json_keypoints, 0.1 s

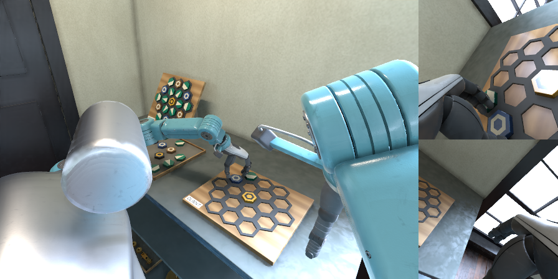R 482 -297 296, 0 0 -100, 100 0 0, 96, tips 15 -12 123, 21 106 124, 4 106 125. L 679 124 53, 0 0 -100, -96 27 0, 48, tips 15 -15 125, 21 -77 125, 4 -79 125. Base. Camera 199 -374 550, 51 73 -46, 83 -56 3
{"right": {"points": [481.6, -297.3, 415.7, 423.5, -297.3, 295.7, 539.5, -297.3, 295.6], "thumb": [15.1, -11.9, 123.1], "index": [21.2, 105.6, 124.3], "middle": [4.1, 106.2, 125.3]}, "left": {"points": [678.3, 124.9, 172.7, 646.0, 133.7, 52.6, 711.5, 115.2, 52.9], "thumb": [14.8, -15.1, 124.5], "index": [21.5, -77.2, 125.1], "middle": [3.8, -79.0, 124.9]}, "base": [0.0, 0.0, 0.000]}

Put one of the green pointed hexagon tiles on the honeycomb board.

{"left": {"points": [676.5, 134.5, 181.7, 644.1, 143.4, 61.6, 709.5, 124.9, 61.9], "thumb": [14.9, -14.6, 124.5], "index": [21.5, -78.2, 125.0], "middle": [3.8, -78.1, 124.9]}, "base": [0.0, 0.1, 0.000]}
